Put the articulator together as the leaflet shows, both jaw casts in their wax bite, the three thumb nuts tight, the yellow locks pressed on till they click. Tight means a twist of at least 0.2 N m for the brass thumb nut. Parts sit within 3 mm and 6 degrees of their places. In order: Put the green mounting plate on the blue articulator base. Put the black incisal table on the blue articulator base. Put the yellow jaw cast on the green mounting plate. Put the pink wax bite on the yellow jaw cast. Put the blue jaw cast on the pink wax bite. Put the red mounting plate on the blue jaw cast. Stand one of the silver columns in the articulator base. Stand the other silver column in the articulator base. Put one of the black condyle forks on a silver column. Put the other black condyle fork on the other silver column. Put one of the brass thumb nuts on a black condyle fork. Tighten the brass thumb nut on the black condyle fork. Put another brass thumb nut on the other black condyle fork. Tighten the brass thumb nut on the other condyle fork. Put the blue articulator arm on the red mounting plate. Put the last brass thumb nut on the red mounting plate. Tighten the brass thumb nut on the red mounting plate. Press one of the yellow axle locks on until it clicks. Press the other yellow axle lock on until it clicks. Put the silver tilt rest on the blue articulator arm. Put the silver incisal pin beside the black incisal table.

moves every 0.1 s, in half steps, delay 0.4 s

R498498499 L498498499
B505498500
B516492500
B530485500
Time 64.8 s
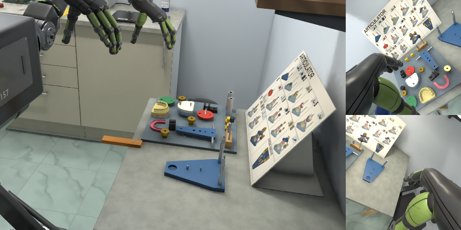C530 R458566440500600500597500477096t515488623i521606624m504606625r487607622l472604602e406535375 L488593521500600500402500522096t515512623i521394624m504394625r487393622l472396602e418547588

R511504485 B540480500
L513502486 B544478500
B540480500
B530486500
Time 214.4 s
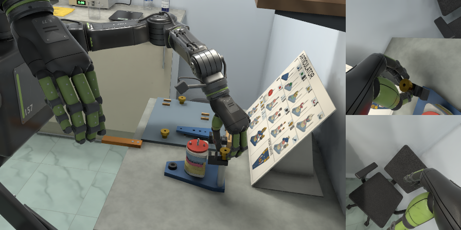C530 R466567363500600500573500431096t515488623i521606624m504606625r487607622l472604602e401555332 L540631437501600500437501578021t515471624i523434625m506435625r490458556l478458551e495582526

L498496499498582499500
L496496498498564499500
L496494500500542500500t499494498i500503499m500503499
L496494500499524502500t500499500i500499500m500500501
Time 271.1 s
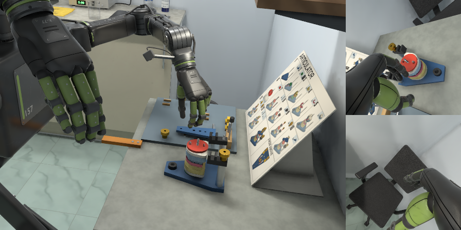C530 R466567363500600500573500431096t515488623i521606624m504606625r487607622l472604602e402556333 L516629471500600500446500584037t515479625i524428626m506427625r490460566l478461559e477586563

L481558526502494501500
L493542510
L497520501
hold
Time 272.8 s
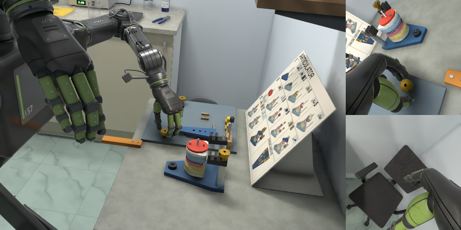C530 R466567363500600500573500431096t515488623i521606624m504606625r487607622l472604602e402556333 L501653491499600499433500574037t515479625i524428626m506427625r490460566l478461559e456595579

Li500507500m500511500
Lt500495500i500504500m500505500
Lt500497499i499505499m500500499
Lt500492497i499507498m500503498r500500499l501499499
Lt501486495i498509497m500506497r500500497l501499497
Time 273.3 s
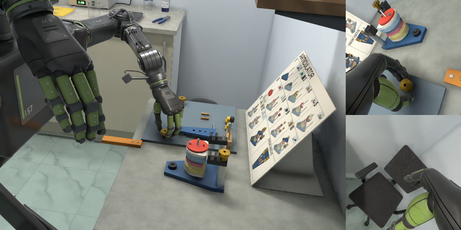C530 R466567363500600500573500431096t515488623i521606624m504606625r487607622l472604602e402556333 L501653491500600499433500574028t515474625i524433626m506431625r490460566l478461559e456595579

Lt501488497i499507498m500505499
Lt502489497m500504499r500500497l501500497
Lr500500497
Ll500500498
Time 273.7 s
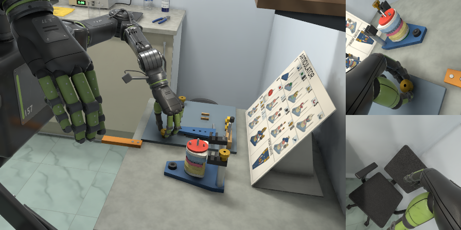C530 R466567363500600500573500431096t515488623i521606624m504606625r487607622l472604602e402556333 L501653491500600499433500574022t515472625i524436626m506435625r490460565l478461559e456595579

Lr500500497l500500498
hold
Lr500499497l500499498
hold
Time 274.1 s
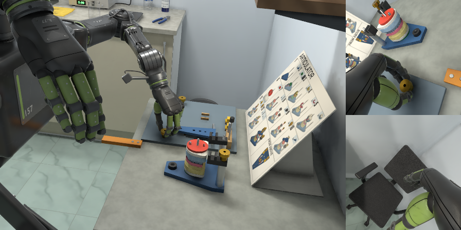C530 R466567363500600500573500431096t515488623i521606624m504606625r487607622l472604602e402556333 L501653491500600499433500574021t515471624i525436626m506435625r490460561l479460556e456595579

L498494499
L498490499r500499499l500499498
L500484500
L500478500e499488502
L498478499t502490498r499499499
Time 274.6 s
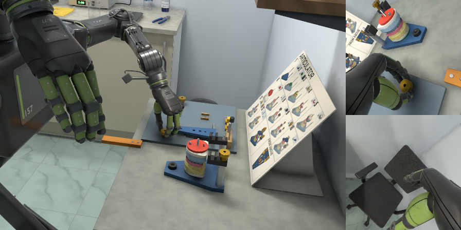C530 R466567363500600500573500431096t515488623i521606624m504606625r487607622l472604602e402556333 L501653491499600499433500574021t515471624i525436626m506435625r490459557l478459552e456595579

L498482499
Lt502488497i498508498m500505498r500499499
L499494502t502486497
Lt502485496i498509498m500506498r500499500
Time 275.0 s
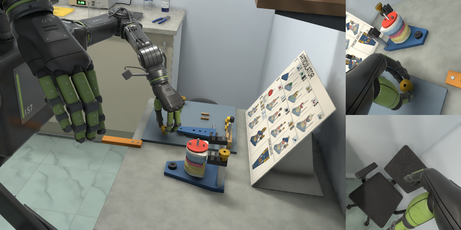C530 R466566363500600500573500431096t515488623i521606624m504606625r487607622l472604602e402556332 L502649491500600499433500574021t515471624i525436626m506435625r490458557l478458551e456594579

Li498509497
L498498499
hold
L504494495500492500500
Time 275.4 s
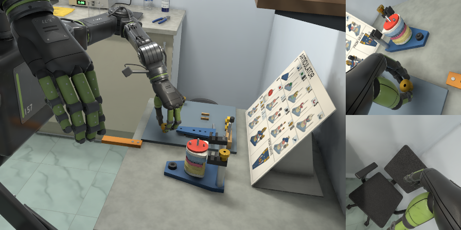C530 R466567363500600500573500431096t515488623i521606624m504606625r487607622l472604602e402555332 L502648491500600499433500574021t515471624i524436626m506435625r490457556l478458551e456593579

L515486487500476500500
L529476476500456500500
L543468465501436498500
L550462459501424498500
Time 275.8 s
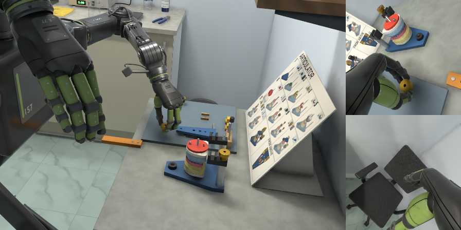C530 R466567363500600500573500431096t515488623i521606624m504606625r487607622l472604602e402555332 L502648491499600499432500573021t516471624i524436626m506435625r490457556l478458551e456593579

Re502500501 L554458457498420499500e595480412
L554456457501420498500e592474399
L553458459501420498500e582476393
L551458458500420500500e569474387
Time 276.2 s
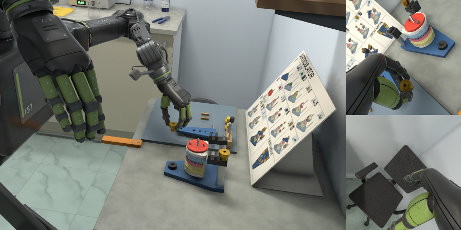C530 R466566363500600500573500431096t515488623i521606624m504606625r487607622l472604602e402555332 L509643485500600499409500542021t516471624i524436626m506435625r490457556l478458551e466593573

L551458458500420500500e555458384
L548460459502420501500e539436379
L550458459502420501500e522418378
L550464459501422498500e507420377
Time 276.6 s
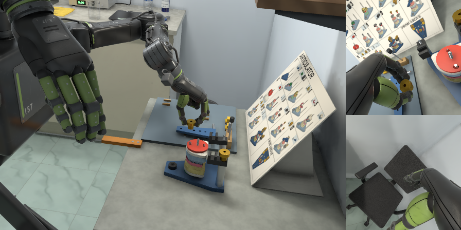C530 R466567363500600500573500431096t515488623i521606624m504606625r487607622l472604602e402555332 L522634476501600498402500483021t516471624i524436626m506435625r490457556l478458551e485588552

L547474462501428498500e497440379
L544482468498434499500e496472387
L533502478498450499500e499506418
L519520489499470497500t501485496e504524449
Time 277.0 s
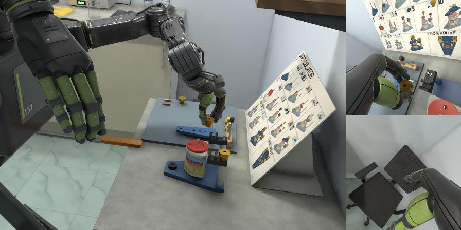C530 R466567363500600500573500431096t515488623i521606624m504606625r487607622l472604602e402555332 L534626467500600499430499429021t516471624i524436626m506435625r490457556l478458551e494575526

L510518498e502516477
hold
hold
L496498503500500500500
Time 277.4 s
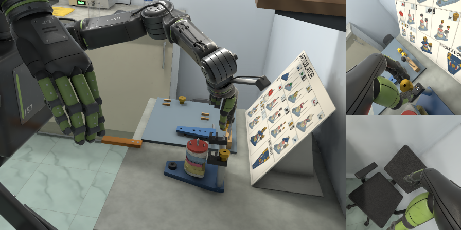C530 R466567362500600500573500431096t515488623i521606624m504606625r487607622l472604602e402555332 L542625460500600500467500406021t516471624i524436626m506435625r490457556l478458551e494568502

hold
hold
L498502504
L498506504500498500500
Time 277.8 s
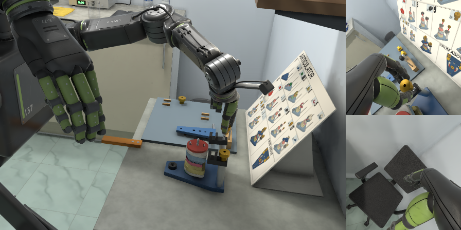C530 R466567363500600500573500431096t515488623i521606624m504606625r487607622l472604602e402555332 L543627460501600500469500405021t515471624i524436626m506435625r490457556l478458551e494570500

L498508504
L499506502
L499506502
L496506503
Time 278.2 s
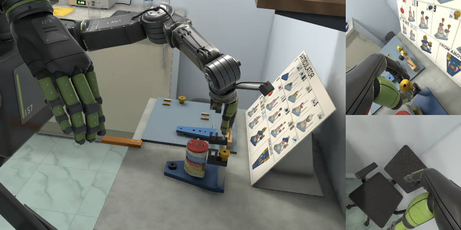C530 R466567363500600500573500431096t515488623i521606624m504606625r487607622l472604602e402556332 L543627460501600500469500405021t515471624i524436626m506435625r490457556l478458551e494570500

L496508503
L499506502
L499504502
hold
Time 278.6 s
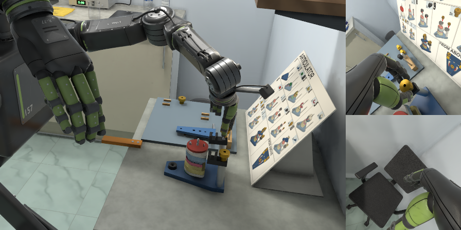C530 R466567363500600500573500431096t515488623i521606624m504606625r487607622l472604602e402556332 L543629460501600500470500405021t515471624i524436626m506435625r490457556l478458551e494572499

hold
L499500502499516502500
L498500504500538500500
L498500504500564500500
L500502504500588500500e496478573
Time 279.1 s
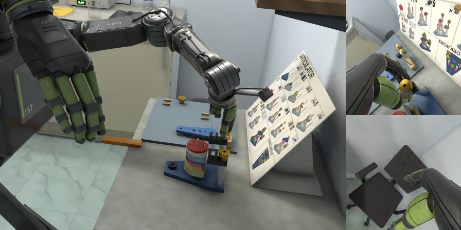C530 R466567363500600500573500431096t515488623i521606624m504606625r487607622l472604602e402556332 L543631460501600500470500405021t515471624i524436626m506435625r490457556l478458551e495572499

L500502504500598500500
L500500504500600500500
L501500503500600500500e485502592
L501502503500600500500
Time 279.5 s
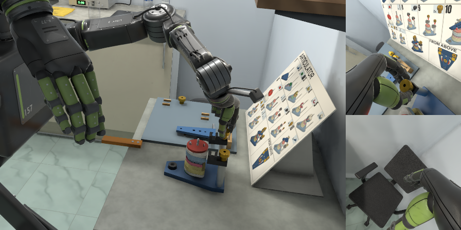C530 R466567362500600500573500431096t515488623i521606624m504606625r487607622l472604602e402556332 L543631460500600500445500417021t515471624i524436626m506435625r490457556l478458551e495571506

L501502503500600500500t501485496i500508498e481518582
L501502503500598500500
L501502503500590500500
L501502503500582500500e493528534
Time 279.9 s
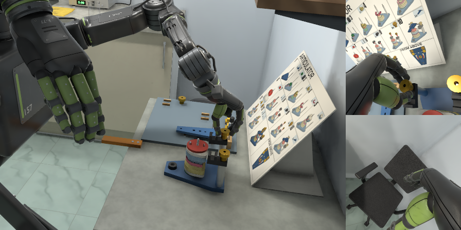C530 R466567363500600500573500431096t515488623i521606624m504606625r487607622l472604602e402555332 L543631460500600500402500478021t515472625i524436626m506436625r490457556l478458551e492568526

L501502503498578499500
L502502501497576501500
L500500500499576502500e511554496
L500500500500580500500e518578480
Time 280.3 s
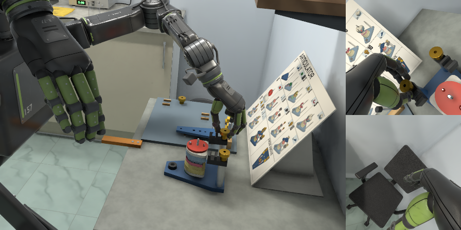C530 R466567363500600500573500431096t515488623i521606624m504606625r487607622l472604602e402556332 L542631460500600501413500549020t515472625i525437626m506436625r490457556l478458551e489573541

L500502500500586500500t501486496i498506498m500505498
L500502500499592502500m500504498
L498500499499598502500t500487496i498507498
L496500498499590502500t499486496i498508498
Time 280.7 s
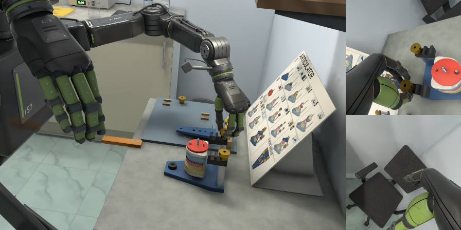C530 R466567363500600500573500431096t515488623i521606624m504606625r487607622l472604602e402556332 L543631460501600501454500589021t515472625i525437626m506436625r490457556l478458551e490582543

L496500498499568502500t499485496i498509498m500505498
L496500500500544500500t499492498i499504499m500502499
L496500500502524501500t501500500i501500500m500500501
L496500500502508501500t500502500i500498500m500498500
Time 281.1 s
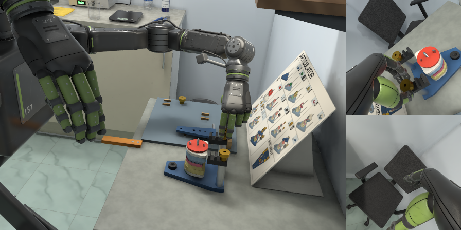C530 R466567363500600500573500431096t515488623i521606624m504606625r487607622l472604602e402556332 L543631460501600500521500598021t517471624i525435626m506436625r490457556l478458551e495591530

L497500501500498500500t500504500i500495500m500496500
L497500501499484502500m500496500
L497498501499468502500m500498500
L498498504500444500500
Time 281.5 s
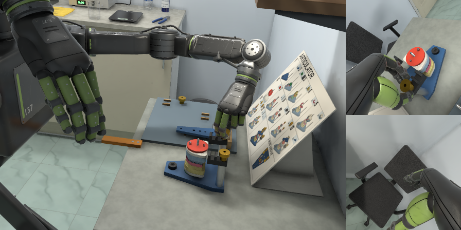C530 R466567363500600500573500431096t515488623i521606624m504606625r487607622l472604602e402556332 L543631460501600500555500584022t517473625i524435626m506436625r490457556l478458551e497591518

L500498504500420500500e481500588
L498498504500408500500t499500500r500501502l500501502
L496498503498408499500m500499501r500503504l500501503
L497498501498412499500t499499500i499500500r500502506l501502506e476476555
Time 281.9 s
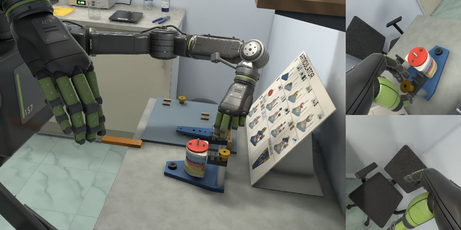C530 R466567363500600500573500431096t515488623i521606624m504606625r487607622l472604602e401556332 L543631459501600500544500590030t517476625i524431626m506432625r490457556l478458551e497592522

L499498502498414499500t499499500r500501504l500500504
L499496502498416499500l500500502
L497498501497418501500r500500502l500500502
L499498502497418501500
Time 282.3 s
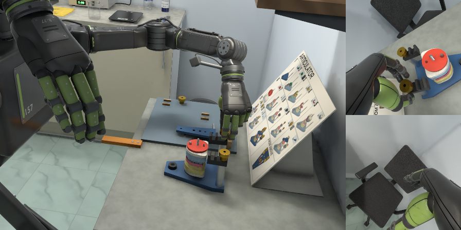C530 R466567363500600500573500431096t515488623i521606624m504606625r487607622l472604602e401556332 L543631460501600501481499598031t516477625i524430626m506432625r490459558l478459552e492591539

L500498500500414500500r500500502
L498498499500406500500r500500502l501500501
L498496499500402500500r500500502l501500501
L497498501500400500500
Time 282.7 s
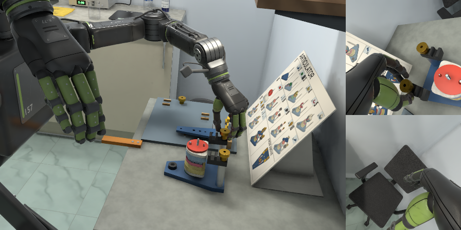C530 R466567363500600500573500431096t515488623i521606624m504606625r487607622l472604602e401555332 L543631460500600500427500568030t515476625i524430626m506431626r490460562l478460557e489584544

L497498501500400500500l500501501
L497498501500402500500e517492407
L497498501501402503500e511486401
L495498502501402503500e502472402
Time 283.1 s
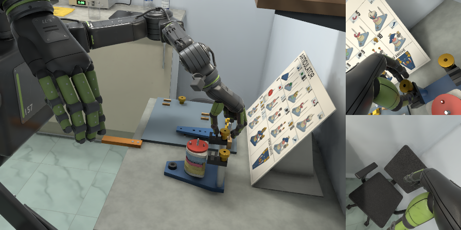C530 R466567363500600500573500431096t515488623i521606624m504606625r487607622l472604602e402555332 L543631460500600499400500505030t515476625i524430626m506431626r490460565l479460559e493581535

L495498502500412500500e495466412
L497496501500434500500e492476432
L497496501500458500500t500494500i500507500m500506500
L498496504500478500500
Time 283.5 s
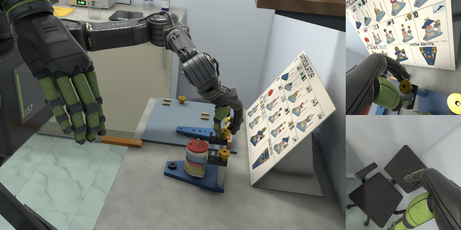C530 R466567363500600500573500431096t515488623i521606624m504606625r487607622l472604602e402556332 L543631460501600499423500436030t515476625i524430626m506431626r490460566l478461560e496579516

L498500504499490502500t500494500e498500490
Lt500496499i500502499m500502499
Lt501490497i499504498m500504498r500500498l501499498
Lt501487496i499506498m500505497r500500497
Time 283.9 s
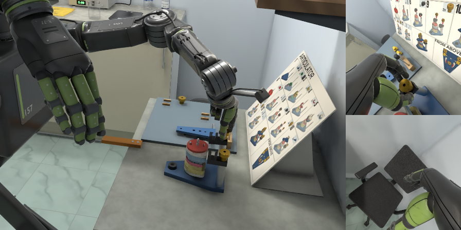C530 R466567362500600500573500431096t515488623i521606624m504606625r487607622l472604602e402556332 L543631459501600500465500406027t515474625i524432626m506432626r490460566l478461560e495574501

Lm500506497r500500497l501500497
L496498503500510500500t501487496i499507498r500500497l500500497
L498498504500524500500r500500497
L498498504500548500500r500500497l500500498
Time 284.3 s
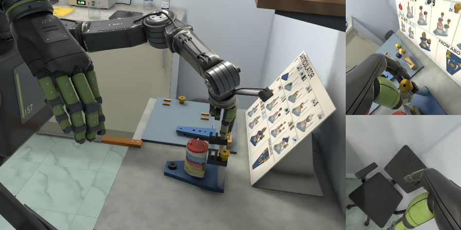C530 R466567363500600500573500431096t515488623i521606624m504606625r487607622l472604602e402555332 L543631460500600499470500405022t515472625i524435626m506435626r490460565l479461559e495574500

L500498504501578498500r500500497l501499498e496476565
L500498504501594498500
L500498504500598500500r500499497l500499498
L502498505500600500500
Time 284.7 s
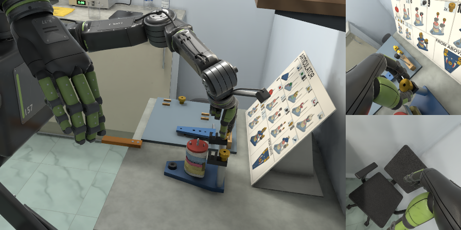C530 R466567363500600500573500431096t515488623i521606624m504606625r487607622l472604602e402555332 L543631460500600500461500408021t515471624i524435625m506435625r490460561l479460555e495573502

L503498504500600500500e482502589
L501498503500600500500r499499499l500499499
L501498503500600500500
L501498503500596500500
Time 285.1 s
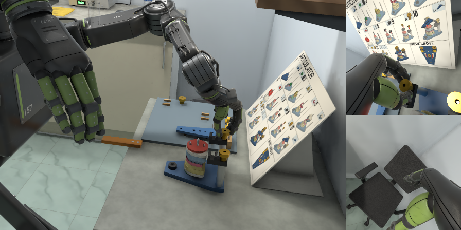C530 R466567363500600500573500431096t515488623i521606624m504606625r487607622l472604602e402555332 L543631460500600500413500451021t515471624i524435625m506435625r490459558l479459553e494570519

L501498503498586499500r500498499e487520542
L501498503498578499500
L501498503500576500500
L502498501499578502500
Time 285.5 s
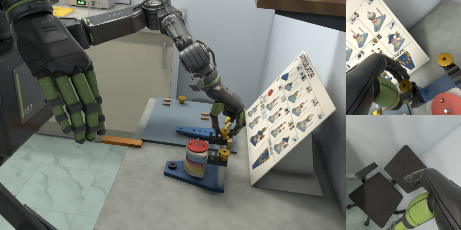C530 R466567363500600500573500431096t515488623i521606624m504606625r487607622l472604602e402556332 L542631460500600501403500526021t515471624i524436625m506436625r490458556l478458551e490573537

L500498500497580501500e515564487
Re503502499 L500498500498586499500e522582466
L500498500499590502500
L500498500499596502500
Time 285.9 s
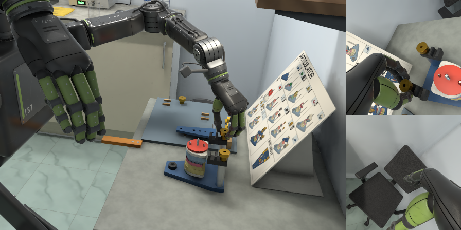C530 R466567363500600500573500431096t515488623i521606624m504606625r487607622l472604602e402556332 L542631460501600501437500578021t516471624i524436625m506435625r490457556l478458551e489578544

L498498499500594500500
L496496498500576500500
L496496500499552502500t499491498i499505499m500503499
L496496500499530502500t500497500i500501500m500501500
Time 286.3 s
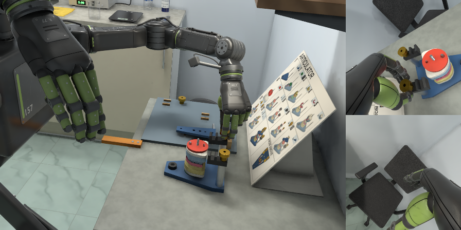C530 R466566363500600500573500431096t515488623i521606624m504606625r487607622l472604602e402556332 L543631460501600500496500600021t516471624i524435625m506436625r490457556l478458551e493591537

L496496500502514501500t500501500i500499500m500499500
L497498501502502501500t500503500i500496500m500497500
L497498501500490500500m500497500
L497498501499474502500
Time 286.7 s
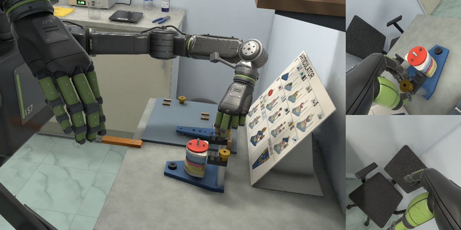C530 R466567363500600500573500431096t515488623i521606624m504606625r487607622l472604602e402556332 L543631460501600499550500586021t516471624i524435625m506436625r490457556l478458551e497592520

L498498504499456502500
L498500504500430500500e485502579
L498500504500410500500
L498498504498408499500
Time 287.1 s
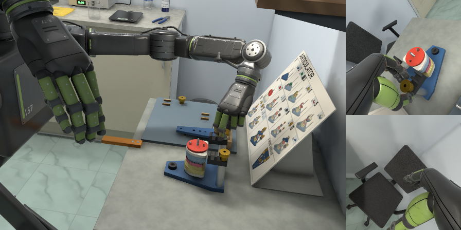C530 R466567363500600500573500431096t515488623i521606624m504606625r487607622l472604602e402556332 L543631460501600500553499585028t517475624i524432626m506433625r490457556l478458551e497592519

L498498504498410499500t499500500m500499500r500502504l501502502
L497498501498412499500r500501503l501502503
L498498499497416501500m500499500r500502506l500502506e490470522
L500498500499418502500r500501504
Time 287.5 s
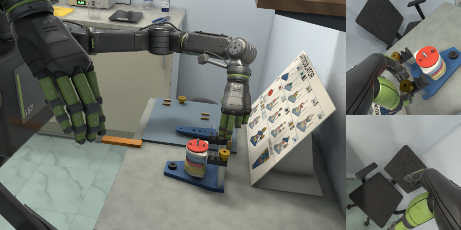C530 R466567363500600500573500431096t515488623i521606624m504606625r487607622l472604602e402556332 L543631460501600501506499600029t516475624i524431626m506432625r490457556l478458551e494592534

L499498502500418500500r500500504
L497500501500416500500r500500502l501500502
L497496501498408499500r500500502
L497498501498402499500r500500502l501500502
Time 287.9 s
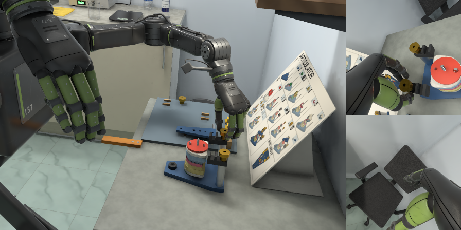C530 R466567363500600500573500431096t515488623i521606624m504606625r487607622l472604602e402556332 L543631460501600500443500582030t516475624i524431626m506431625r490458560l479461555e490588544

L498496499500402500500r500500502l500500501
L500496500502402501500r500501501
L497498501502400501500e518492409
L495498502500400500500e513488407
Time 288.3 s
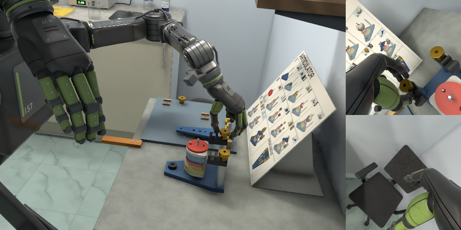C530 R466567363500600500573500431096t515488623i521606624m504606625r487607622l472604602e402555332 L543631460500600500405500531030t515476624i524431626m506431625r490459564l479461559e491583540

L495498502499400502500e506472403
L497498501501406503500e495452403
L497496501502426501500e491462421
L497494501500448500500t500495500i500506500m500505500
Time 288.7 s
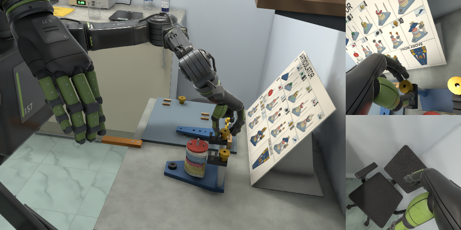C530 R466567363500600500573500431096t515488623i521606624m504606625r487607622l472604602e402556332 L543631460501600499409500458030t515476624i524431626m506431625r490460566l479461560e496582523

L496496503500470500500e497498470
L498498504500486500500t500495500i500505500m500505500
Lt500497499i499502499m500501499
Lt501491497i499504498m500503498r500500498l500500498
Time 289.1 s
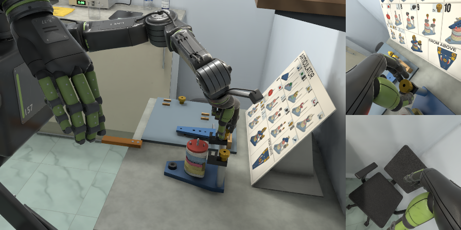C530 R466567362500600500573500431096t515488623i521606624m504606625r487607622l472604602e402556332 L543631460501600500456500410030t515475624i524431626m506431625r490460566l479461560e496574504

Lt501486496i499506498m499505498r500500497l501500497
Lt501486496i499507498m499506498r500500497
L498498504500504500500m500507498r500500497l501499497
L498498504500518500500i499508498r500500497
